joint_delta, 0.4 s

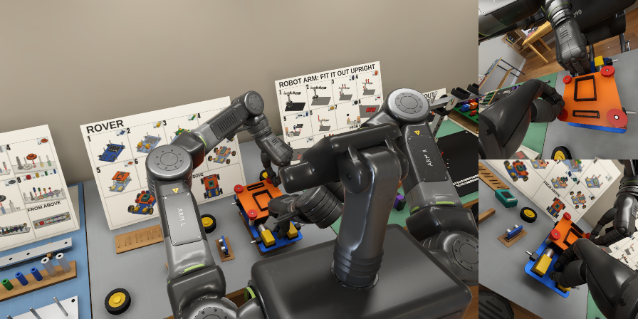R joints 123 18 -99 141 67 -88 118, 331 -11 65, 1 1 -100, 99 15 2, 2, tips 17 33 126, 16 56 125, 6 44 74, -9 40 67, -21 39 60. L joints 110 5 -95 60 140 -92 -89, 471 -54 107, -4 -2 -100, 82 57 -5, 0, tips 22 -55 119, 24 -59 126, 6 -49 123, -11 -43 56, -22 -42 51. Torso joints 177. Base. Camera -156 249 758, 73 -23 -64, -30 -95 0

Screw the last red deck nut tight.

R491496488500493502502501t498503499i498505501r500500500l500500500 L503495504481501486495500t496491495i498513495m500506496r501501501l500500500 B500500500
